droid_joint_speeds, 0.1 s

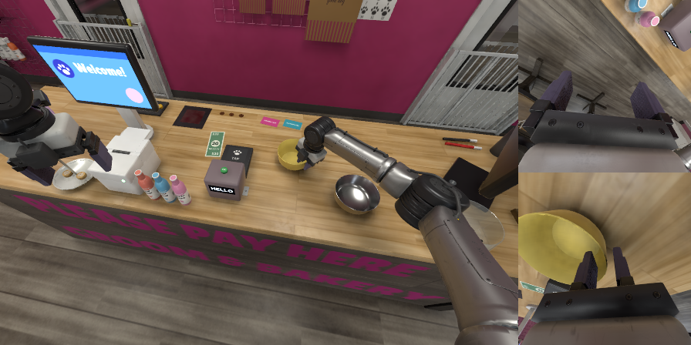R joints 62 40 -65 65 67 -79 96, 652 -353 62, 13 3 -99, -95 -27 -13, 28. L joints 87 36 -63 85 86 -115 48, 581 230 357, 0 0 -100, 0 -100 0, 94. Torso joints 357. Camera 230 -24 677, 56 -19 -80, -32 -95 0

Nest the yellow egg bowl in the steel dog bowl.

[0.00, 0.00, 0.00, 0.00, 0.00, 0.00, 0.00, 1.00, 0.00, 0.00, 0.00, 0.00, 0.00, 0.00, 0.00, 0.00, 0.000]
